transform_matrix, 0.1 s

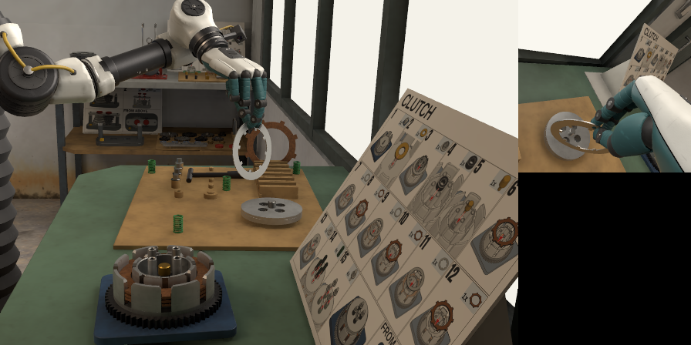R 442 -544 969, 3 -25 -97, 19 -95 25, 0, tips 15 40 124, 24 51 126, 6 52 126, -10 42 56, -22 42 51. Base. Camera -173 -1388 1175, 58 77 -28, 81 -59 4
matrix: 0.982 0.187 0.032 0.442 0.189 -0.949 -0.252 -0.544 -0.017 0.254 -0.967 0.969; gripper: 0.000; thumb: 0.015 0.040 0.124; index: 0.024 0.051 0.126; middle: 0.006 0.052 0.126; ring: -0.010 0.042 0.056; little: -0.022 0.042 0.051
base: 0.000 0.000 0.000

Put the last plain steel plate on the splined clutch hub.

matrix: 0.921 0.363 -0.139 0.420 0.326 -0.917 -0.231 -0.563 -0.211 0.168 -0.963 0.974; thumb: 0.018 0.059 0.116; index: 0.021 0.041 0.122; middle: 0.005 0.044 0.121; ring: -0.010 0.042 0.057; little: -0.021 0.041 0.051
